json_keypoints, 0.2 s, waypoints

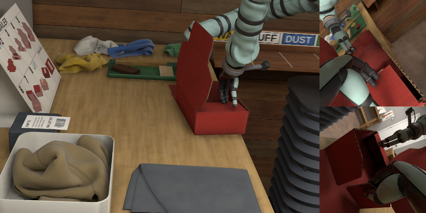R 477 -153 53, 28 28 -92, -27 94 21, 0, tips 13 33 103, 18 42 104, 4 44 104. L 384 25 85, -4 13 -99, -30 94 14, 62, tips 7 25 96, 18 -53 105, 4 -46 106. Base. Camera 615 1386 645, -2 -92 -40, -100 -1 7
{"right": {"points": [443.5, -187.1, 163.7, 479.3, -162.4, 51.4, 473.8, -143.6, 55.6], "thumb": [12.7, 32.5, 103.4], "index": [17.7, 41.5, 104.0], "middle": [3.8, 43.6, 104.4]}, "left": {"points": [389.0, 9.4, 204.0, 371.4, 63.6, 90.7, 395.9, -13.8, 79.5], "thumb": [7.3, 24.9, 95.7], "index": [17.9, -53.0, 105.1], "middle": [4.2, -46.1, 105.6]}, "base": [0.0, 0.0, 0.000]}

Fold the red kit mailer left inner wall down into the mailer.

{"right": {"points": [443.7, -187.1, 163.5, 479.4, -162.4, 51.2, 474.0, -143.6, 55.4], "thumb": [15.6, 56.1, 92.1], "index": [16.4, 25.8, 94.7], "middle": [4.2, 32.9, 97.7]}, "left": {"points": [388.8, 9.8, 195.7, 372.8, 63.2, 82.0, 395.6, -13.7, 71.5], "thumb": [6.8, 24.7, 96.0], "index": [17.9, -49.0, 105.1], "middle": [2.2, -48.1, 104.6]}, "base": [-0.1, 0.0, 0.000]}
